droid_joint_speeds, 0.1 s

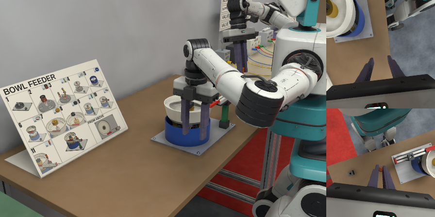R joints 106 50 -81 123 -56 96 -64, 291 -147 209, -21 15 -97, 61 80 -1, 13. L joints 111 83 -97 130 -79 99 -53, 320 340 138, 0 0 -100, -98 18 0, 50. Torso joints 325. Base. Camera -4 1279 640, 38 -84 -39, -91 -42 0

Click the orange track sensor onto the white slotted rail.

[0.13, -0.79, -0.05, -0.47, -0.01, -0.19, 0.39, 1.00, 0.00, 0.00, 0.00, 0.01, 0.00, 0.00, 0.00, 0.61, 0.002, 0.000, 0.000, 0.00]
